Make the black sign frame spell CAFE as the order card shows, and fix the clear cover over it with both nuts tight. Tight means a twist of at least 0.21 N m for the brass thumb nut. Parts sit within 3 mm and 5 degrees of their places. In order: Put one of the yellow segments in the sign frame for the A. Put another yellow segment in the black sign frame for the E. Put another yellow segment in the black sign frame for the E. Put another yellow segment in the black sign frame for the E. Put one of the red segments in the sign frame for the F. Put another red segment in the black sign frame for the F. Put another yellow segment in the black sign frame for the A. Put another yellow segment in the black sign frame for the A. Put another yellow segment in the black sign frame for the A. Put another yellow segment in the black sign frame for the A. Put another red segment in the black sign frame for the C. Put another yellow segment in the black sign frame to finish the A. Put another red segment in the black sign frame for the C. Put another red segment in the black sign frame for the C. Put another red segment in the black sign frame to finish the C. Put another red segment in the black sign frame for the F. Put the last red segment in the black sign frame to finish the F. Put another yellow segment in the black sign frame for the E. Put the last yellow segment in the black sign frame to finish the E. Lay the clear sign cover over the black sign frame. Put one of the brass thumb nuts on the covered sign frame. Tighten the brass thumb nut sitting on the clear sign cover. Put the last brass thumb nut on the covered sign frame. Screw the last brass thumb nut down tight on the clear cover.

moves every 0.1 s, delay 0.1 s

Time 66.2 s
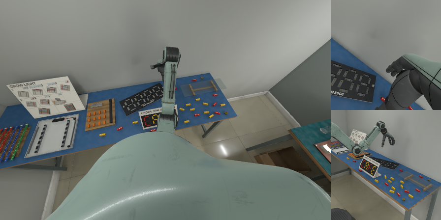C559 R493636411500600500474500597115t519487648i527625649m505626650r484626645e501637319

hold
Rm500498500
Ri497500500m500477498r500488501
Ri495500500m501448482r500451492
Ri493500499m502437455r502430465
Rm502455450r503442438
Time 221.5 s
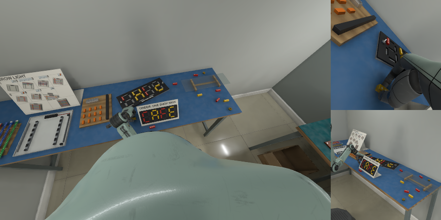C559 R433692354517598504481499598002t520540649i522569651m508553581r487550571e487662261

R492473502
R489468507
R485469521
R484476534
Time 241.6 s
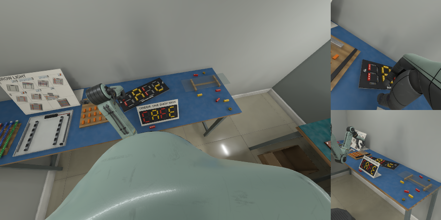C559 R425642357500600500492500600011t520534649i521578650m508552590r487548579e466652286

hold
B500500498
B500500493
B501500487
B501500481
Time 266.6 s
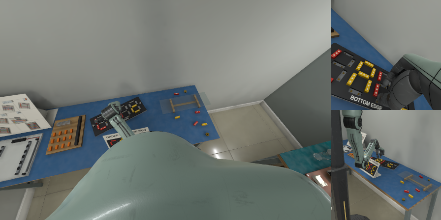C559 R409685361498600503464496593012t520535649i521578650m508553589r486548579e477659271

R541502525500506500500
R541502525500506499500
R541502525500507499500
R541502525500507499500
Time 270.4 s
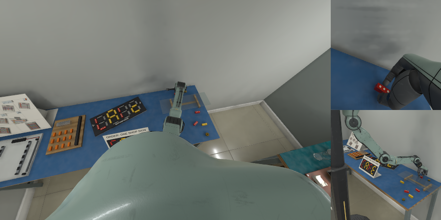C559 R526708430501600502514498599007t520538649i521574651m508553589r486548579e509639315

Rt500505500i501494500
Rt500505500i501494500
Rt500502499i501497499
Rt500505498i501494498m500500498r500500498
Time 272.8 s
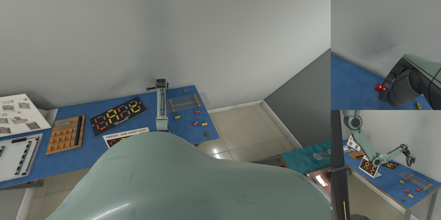C559 R482687413501600503499497600001t519541649i521570650m508553580r487550571e492651299

R454500483500494501500
R454501483499494500500
R454500484499494500500
R454500483500494501500
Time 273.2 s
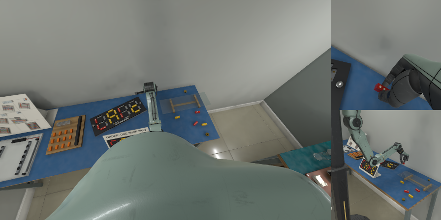C559 R462686406501600503490497599001t519541649i521570650m508553580r487550571e486653294

R453500482500494501500
R453500482500494500500
R454500483500494500500t502506498
R454501483500494501500
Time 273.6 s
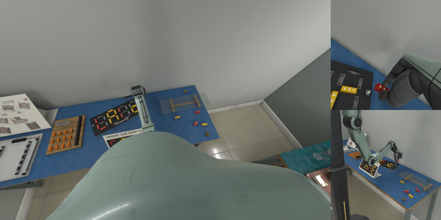C559 R443687399500600503482497598001t519541649i521570650m508553580r487550571e482654291

R454500483500494501500
R454499483500493500500
R454499483500494501500
R454500483500494501500
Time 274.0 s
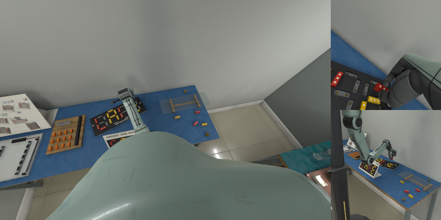C559 R420687391500600503472497596001t520541649i521570650m508553580r487550571e474653289

R454500483500494500500
R454499483500494500500
R453499483500494501500
R453499483500494501500
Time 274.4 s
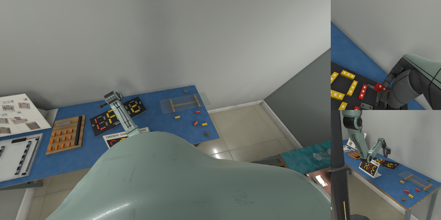C559 R399686383500600504463496593001t520541649i521570650m508553580r487550571e466651289

R454500482500494501500
R454500482500494501500
R455500483500495500500
R455500483500496500500
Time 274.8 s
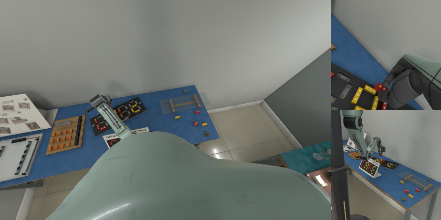C559 R380687376499600504456496590001t520541649i521570650m508553580r487550571e459649289

R455504483
R458509485
R467517487
R477523491
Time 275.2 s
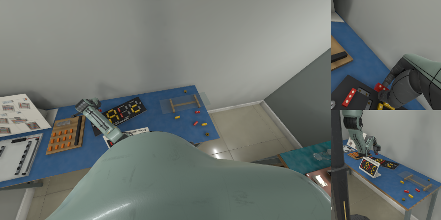C559 R360691369500600503453497588001t520541649i521570650m508553580r487550571e446642290

R488525495
R496523497
R500518499
R501513500
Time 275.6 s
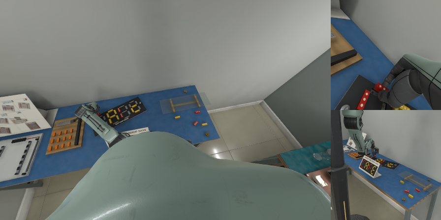C559 R356700367500600503453497588001t520541649i521570650m508553580r487550571e444641289

R501508501
R501505501
R500502501
R500501500
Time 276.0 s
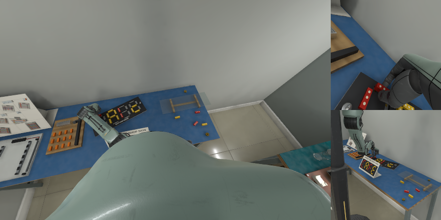C559 R356703367499600503453497588001t520541649i521570650m508553580r487550571e444641289

hold
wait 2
R500500500500498500500
R500500500500496500500
R500501500500497500500
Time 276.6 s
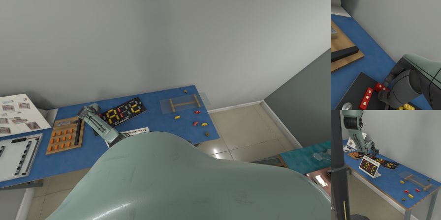C559 R356704367499600504452496588001t520541649i521570650m508553580r487550571e444641290

hold
R500501500
R500501500
R501501500
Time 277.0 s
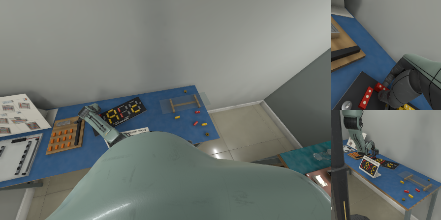C559 R356704367499600504450496587001t520541649i521570650m508553580r487550571e445641290

R501501500
hold
R500501499
hold
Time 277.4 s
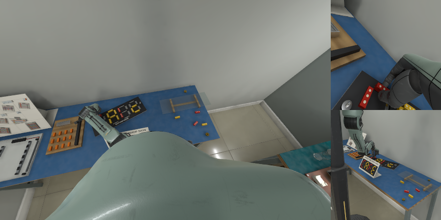C559 R356705367499600504450496587001t520541649i521570650m508553580r487550571e445641290

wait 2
Rt500503499i500497499
Rt499500500i500499500
Rt500499500i500501500
hold
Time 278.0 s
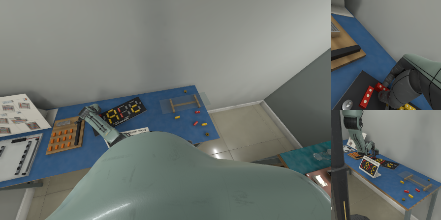C559 R356705367499600504450496587003t520540649i521571651m508553580r487550571e445641290

Rt501499500i500501500
Ri500502500
Rt500495500i499506500m500500501
Rt500494500i499506500m500500503r500499504
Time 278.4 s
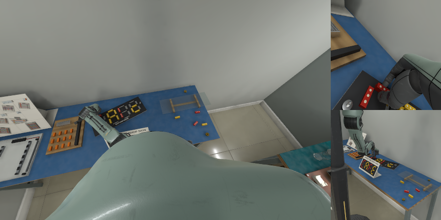C559 R356705367499600504450496587006t520538649i521573650m508553580r487550571e445641290

Rt499496500r500499506
Rm500500503r500499506
Rm500500503r500499504
hold
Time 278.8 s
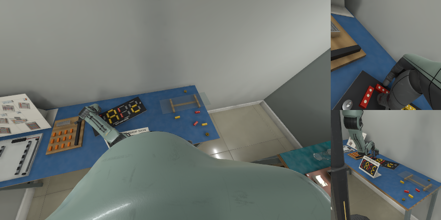C559 R356705367499600504450496587012t520534649i521578651m508553585r487548579e445641290

Rm500500503
Rm500500503r500500501
hold
Rm500500502
hold
R500495500
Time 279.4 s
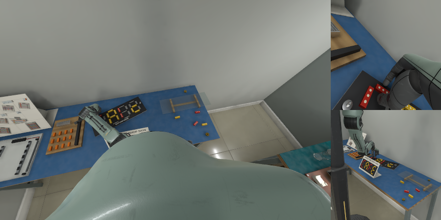C559 R356705367499600504450496587012t520534649i521578651m508553589r487548580e445641290

R500487500m500500501
R502477500
R505468500
R514465501
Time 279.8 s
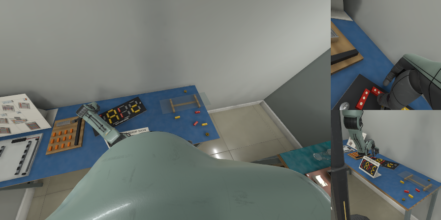C559 R357695367499600504450496587012t520534649i520578651m508553590r487548580e446642289

R526467501
R538476501
R546487502499501500500
R549496503499502500500
